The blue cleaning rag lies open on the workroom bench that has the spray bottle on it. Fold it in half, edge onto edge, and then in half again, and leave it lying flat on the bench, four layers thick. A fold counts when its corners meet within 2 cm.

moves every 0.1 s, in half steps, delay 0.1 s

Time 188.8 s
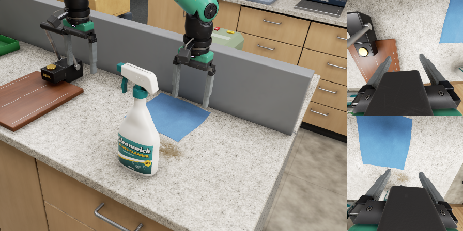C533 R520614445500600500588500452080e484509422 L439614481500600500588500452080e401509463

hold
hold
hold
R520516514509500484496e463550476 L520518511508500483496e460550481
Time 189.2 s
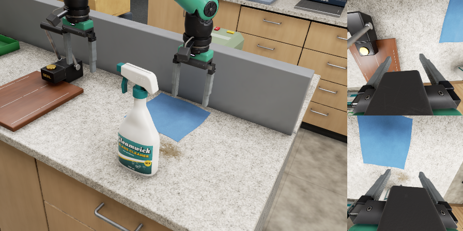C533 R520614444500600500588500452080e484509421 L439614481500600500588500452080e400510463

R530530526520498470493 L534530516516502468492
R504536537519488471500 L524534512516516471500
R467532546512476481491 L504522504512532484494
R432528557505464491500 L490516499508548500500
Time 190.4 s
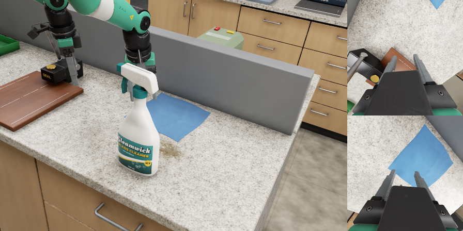C533 R483629466510598517598487515049e450532414 L432626480511599506519504402042e383526455

R370520501501442499494 L443532485507560501496
R371518491501440499500 L434532482507554498500
R372516481503440497494 L429530479508548497496
R373512471503438497500 L423524474508544494500
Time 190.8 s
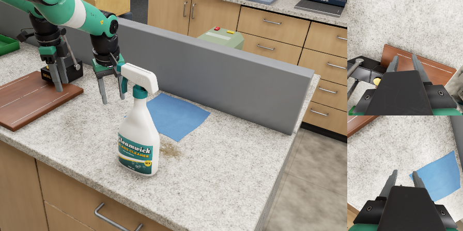C533 R463632465506598520589485544037e442535408 L423631478513599507488508401034e375531452

R376510460503438497495 L420518471510540493496
R384506454503438497500 L420510468510538493500
R395504448503442497497 L423504468510534493500
R415500450503448500500 L433498469508530494500
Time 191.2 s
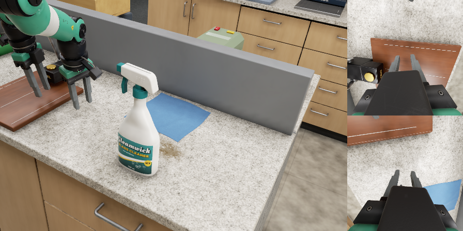C533 R442633459501597523566482573029e435538397 L409634473518598508465514407030e357537444

R434498457503458500500 L444496475507524496500
R460498473501474501500 L466496484
L484498493503506500497
R496500496500496500500 L497498500500502500497
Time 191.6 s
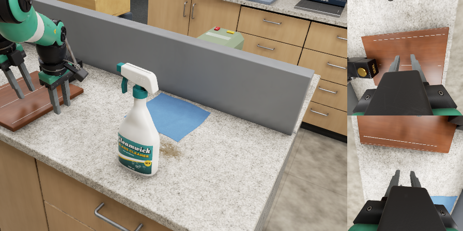C533 R431633452496597523547481586029e433538388 L400633468522597509453518413030e345538437

R500500500 L501500501500500500497
L500500500
L500500500500500500497
hold
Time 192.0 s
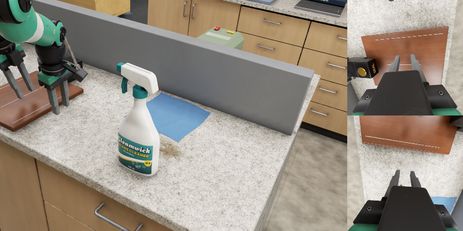C533 R431633452496597523546481586029e433538387 L400633469522597509453519414030e344538436

hold
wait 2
B503498500
B513490499
B527480498
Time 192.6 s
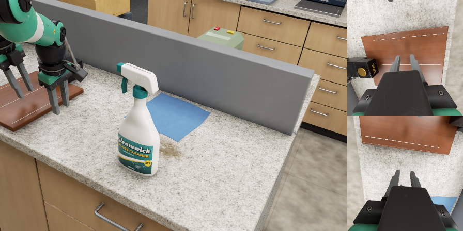C533 R431633452496597523547481586029e434538387 L400633469522597509453518414027e345538437

B538472497
B544468497
B543469497
B536474498
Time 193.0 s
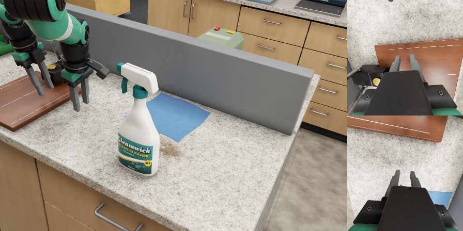C533 R449633460496597524547481586029e453538396 L418633477522597509452519414027e365538446

B523483499
B510492499
B505492498
B509483496
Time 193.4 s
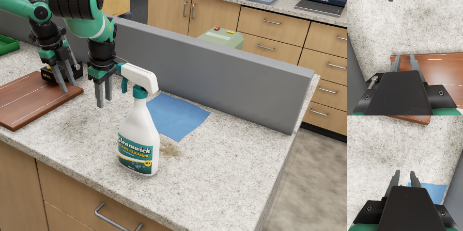C533 R459633464496597523548481586029e461538400 L429633481522597509452518414027e372538450

B518470494
B525459492
B530451491
B534445489
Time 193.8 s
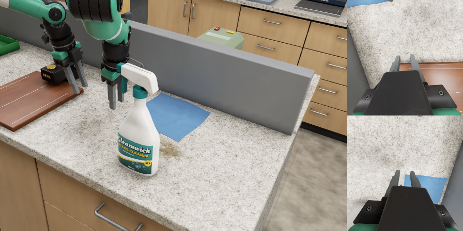C533 R471633463497597524549481585029e472538399 L441633481522597508451519415027e384538450

B535442489
B535443488
B533446489
B530452490
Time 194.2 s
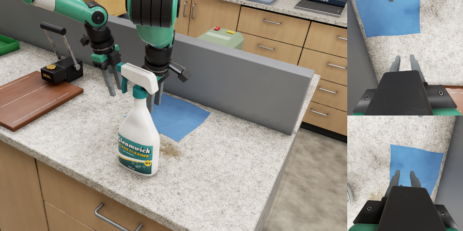C533 R499633462497597524551481584029e498538398 L469633481523597508448519417027e412538452

B525460492
B518470494
B511482497
hold
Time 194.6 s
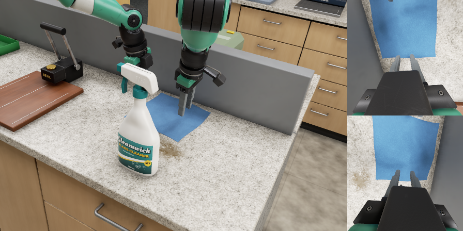C533 R522633461498597524554481582029e519538396 L492633480523597507446519418027e435538453

hold
hold
hold
hold
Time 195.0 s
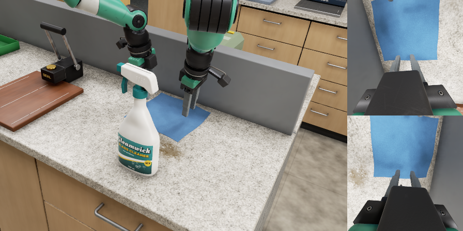C533 R522633461498597524554481582029e519538397 L493633480522597507446518418027e435538453

hold
R500504500499500501500 L500504500499500501500
R500508500496500502500 L500508500497500503500
R500512500494500503500 L500512500494500503500
R501514499493500504500 L500514500493500504500
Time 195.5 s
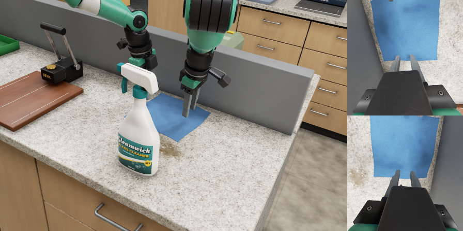C533 R522634461497597522554482583029e519538397 L493634480522597506446517418027e435538453

R501514499493500504500 L501516499493500504500
R503514500493500504500 L501514499493500504500
R501514499493500504500 L499514499493500504500
R500514500493500504500 L500514500493500504500
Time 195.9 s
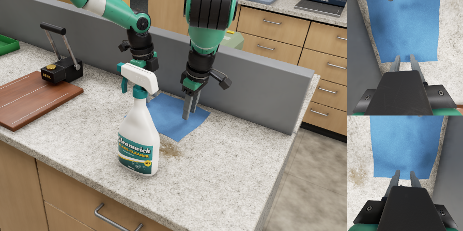C533 R522636461495598518554487583029e520538401 L493636480519598502445512417027e439538455

R501514499493500504500 L500514500493500504500
R500514500493500504500 L500514500493500504500
R501514499493500504500 L500514500493500504500
R500514500493500504500 L500514500493500504500
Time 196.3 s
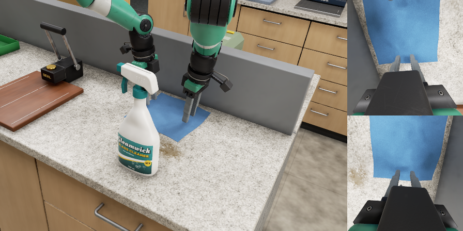C533 R522639460492599514554492584029e521538406 L493639480517599498445507417027e443538458

R501514499493500504500 L500514500493500504500
R500514500493500504500 L500514500493500504500
R500514500492500506500 L500514500493500504500
R500512500 L500512500494500503500
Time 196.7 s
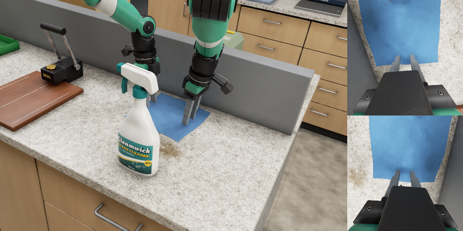C533 R522642460489599510555497584029e522537411 L493642480514599494445503417027e447537461

R501510501 L500512500
R501510499499500501500 L499510499499500501500
R500510500 L500510500
R500510500 L500508500
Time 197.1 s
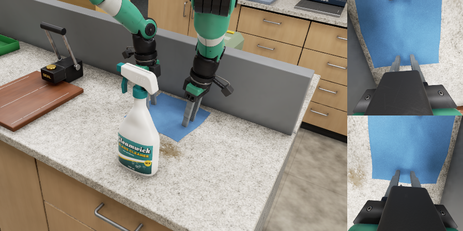C533 R523643460487599508555500584029e523536417 L493643480513599492445500416027e452536464

R500500500 L500500500
hold
R499500499
hold
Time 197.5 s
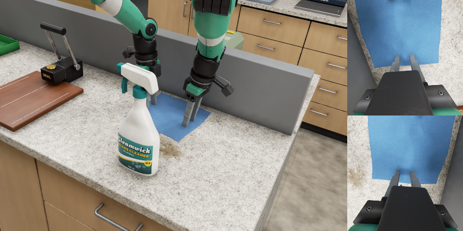C533 R523643461487599508555500584029e523536417 L493643480513599492445500416027e452536464

hold
hold
R499502499 L499502499
R499504499500500500490 L499504499500500500492
R499504499500500500490
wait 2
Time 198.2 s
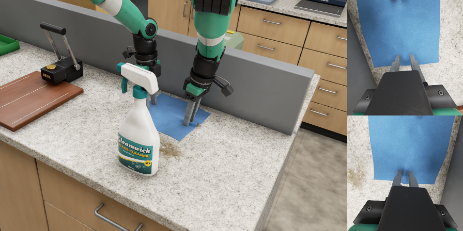C533 R523643461488599508555500584019e523536417 L493643480513599492445500416021e452536464

hold
hold
R499504499500500500493 L499504499500500500492
hold
hold
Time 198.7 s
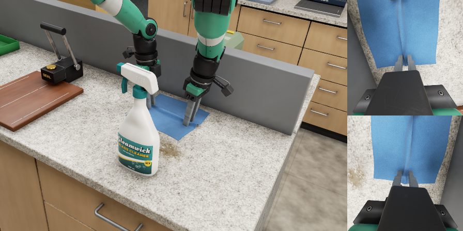C533 R523643461488599508555500584015e523536417 L493643480513599492445500416012e452536464

hold
R498504496500500500495 L499504499500500500496
hold
R498504496 L497504497500500500495
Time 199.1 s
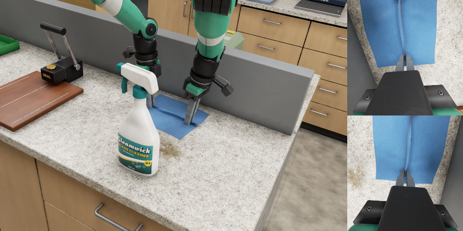C533 R523643461488599508555500584006e523536417 L493643480513599492445500416006e452536464

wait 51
R499500499
hold
hold
hold
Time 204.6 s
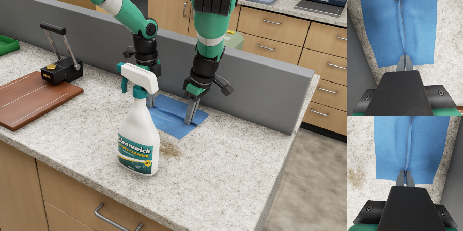C533 R523643461488599508555500584006e523536417 L493643480513599492445501416002e452536464

R499502499500500500509
R500502497499500501522
hold
hold
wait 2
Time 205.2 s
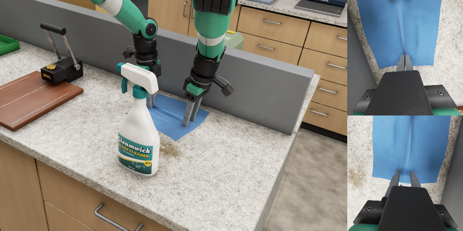C533 R523643461487599508555500584028e523536417 L493643480513599492445501416002e452536464

R499498499
R499494499
R501494501
R503496503
R503502503
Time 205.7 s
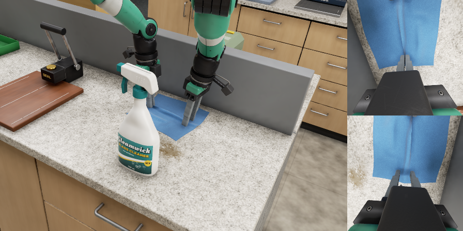C533 R523643461487599508555500584028e523536416 L493643480513599492445501416002e452536464

R501506501
R500508500
R500506500
R500504500
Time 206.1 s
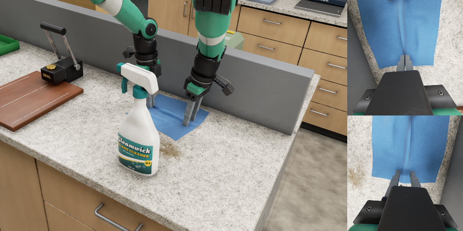C533 R523643461487599508555501584028e523536418 L493643480513599492445501416002e452536464

hold
R499504499500500500490
R499504499500500500490
R499504499500500500490
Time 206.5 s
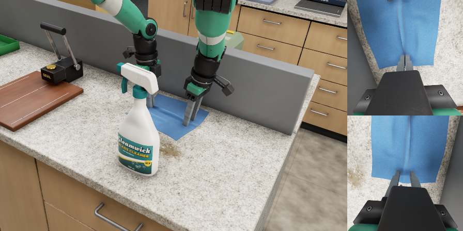C533 R523643461487599508555500584028e523535418 L493643480513599492445501416002e452536464

hold
R498504496499500501493
hold
hold
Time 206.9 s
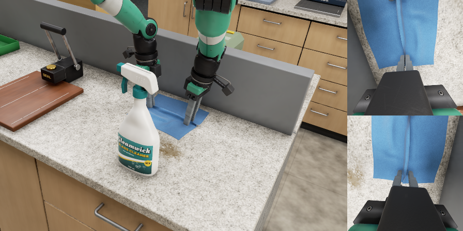C533 R523643462487599508555500584018e523535418 L493643480513599492445500416002e452536464

hold
R497504494500500500496
hold
hold
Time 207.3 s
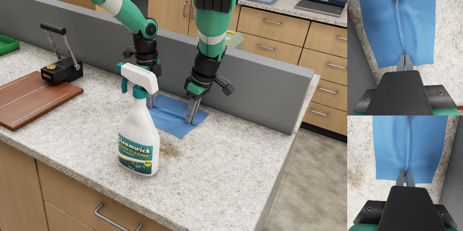C533 R523643462487599508555500584007e523535418 L493643480513599492445500416002e452536464

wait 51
R499500499500500500500
hold
hold
hold
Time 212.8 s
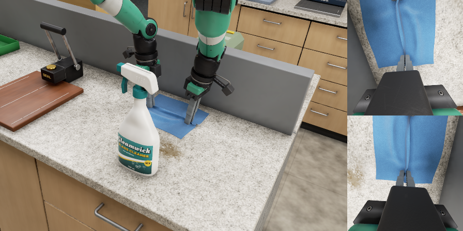C533 R523643462487599508555500584007e523535418 L493643480513599492445501416002e452536464

R500502497499500499514
R498502496499500499528
R498502496
hold
R498502496
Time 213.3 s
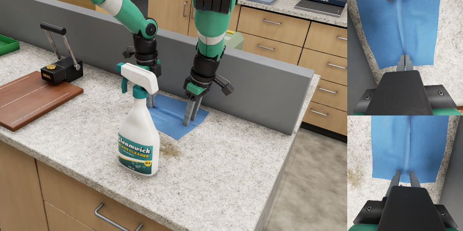C533 R523643462488599508555500584033e523535418 L493643480513599492445501416002e452536464

hold
R500494497
R500486497499500501493
R500484500
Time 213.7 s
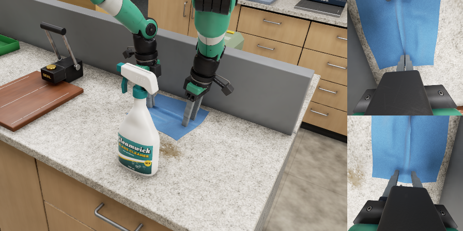C533 R523643461488599508555500584035e523536418 L493643480513599492445500416002e452536464

R502486504500500500494
R501492501
R501496501
hold
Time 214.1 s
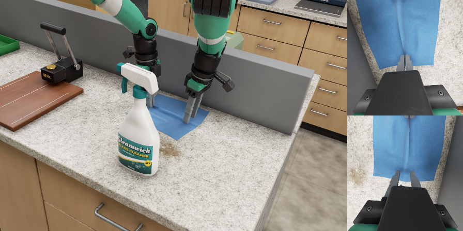C533 R523641462488599508555500584029e523536415 L493643480513599492445501416002e452536464

hold
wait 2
R500506500500500500497
R500512500
R500514500
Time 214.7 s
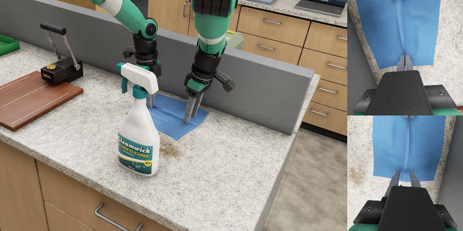C533 R523641462488599508555500584026e523536415 L493643480513599492445501416002e452536464

R500514500
R500510500
R500510500
hold
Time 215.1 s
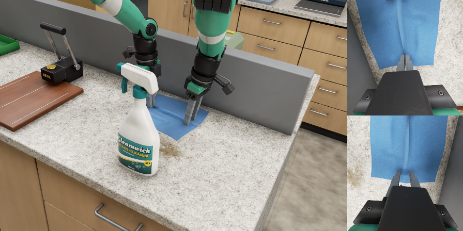C533 R523643462488599508555500584026e523535419 L493643480513599492445501416002e452536464

hold
R499504499500500500490 L497504497
R499504499501500501490
R498504496500500500496
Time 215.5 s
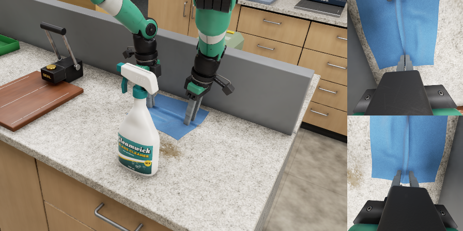C533 R524643462488599508555500584016e524535419 L493643480513599492445500416002e452536464

hold
R498504496499500501493
hold
hold
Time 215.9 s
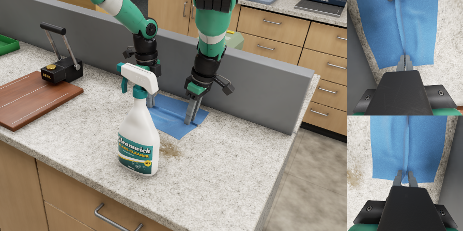C533 R524643462487599508555500584016e524535419 L493643480513599492445500416002e452536464

R497504494500500500500
R497504494500500500497
R497504494500500500497
hold
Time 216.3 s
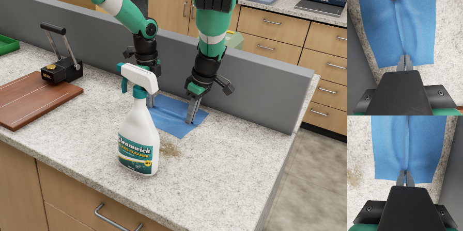C533 R524643462487599508555500584006e524535419 L493643480513599492445500416002e452536464

hold
R498504496500500500495
hold
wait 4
R499494499504500496500 L499494499506500497500
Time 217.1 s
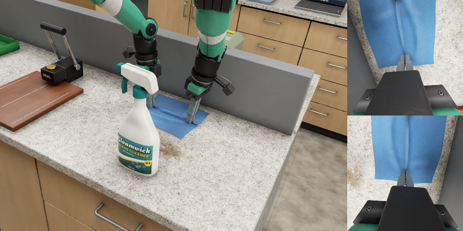C533 R524643462487599509555500584002e524535419 L493643480513599492445500416002e452536464

R500482500511500491500 L500482500513500493500
R502464504519500485500 L502464504521500487500
R507450510528500482500 L506450511528500482500
R513438521532500481500 L513438521531500479500
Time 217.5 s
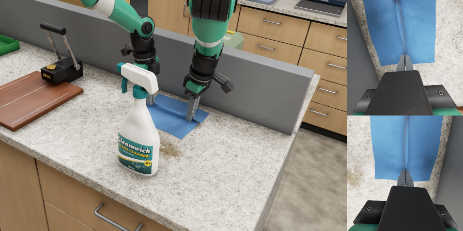C533 R524640463493599515555491583002e522537411 L493640481517598500445509417002e446537459

R519430529533500479500 L519430529532500478500
R525426538531500479500 L525426538531498479500
R525426540528500482500 L527426539528498482500
R524434536522500485500 L524434536522500485500
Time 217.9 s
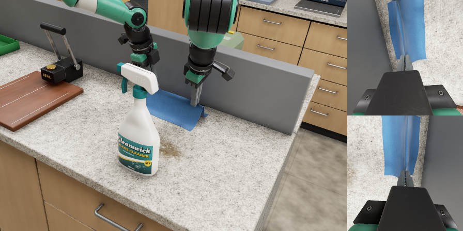C533 R527628467504594533552470580002e519538396 L496628485529594517448530420002e433538452

R519446529517500488500 L521446531517500488500
R512466519510500493500 L512466519511500494500
hold
hold
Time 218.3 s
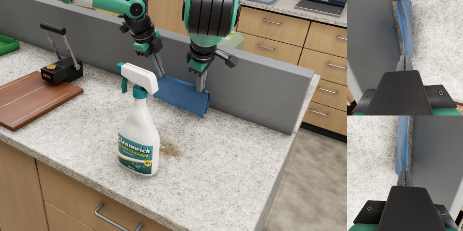C533 R530619472510591541550460577002e519538391 L499619490534590526450541424002e429538450

hold
hold
hold
hold
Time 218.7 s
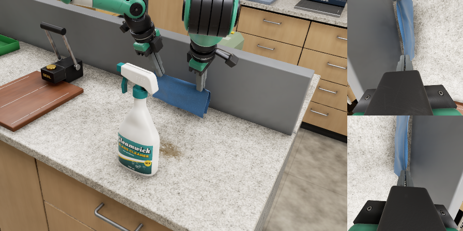C533 R530619472510590542550459577002e519538391 L499619490534590526450541424002e429538450

hold
B500500499
B500498493
B501495482
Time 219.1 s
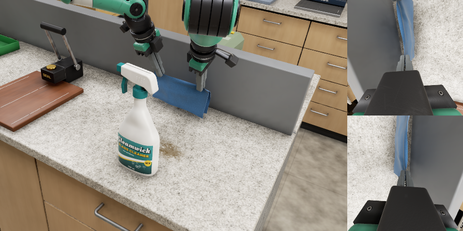C533 R530619472510590542550459576002e519538391 L500619490534590526450541424002e429538450

B502492468
L501500501 B503489454
B504486442
B505483433
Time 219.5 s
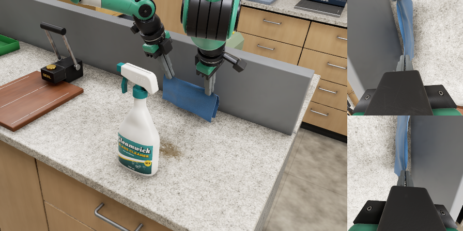C533 R539619464515590540559459570002e518538385 L511619486537590522441541430002e436538454

R503500500501500499500 B505482426
B504481421
R500500500 B504480419
B504480420
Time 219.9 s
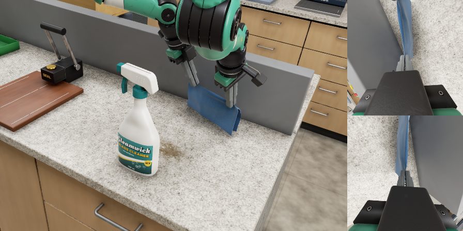C533 R552619449523590537571459557002e517538377 L528619476541590514429541443002e447538459

B505481424
B504483430
R500500500 B504485438
B503487448
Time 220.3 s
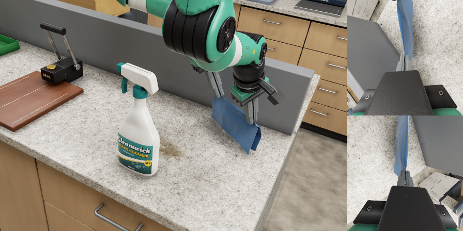C533 R562619430530590532581459541002e512538367 L545619461543590506419541459002e462538462

B502490460
B502494474
B501498488
hold
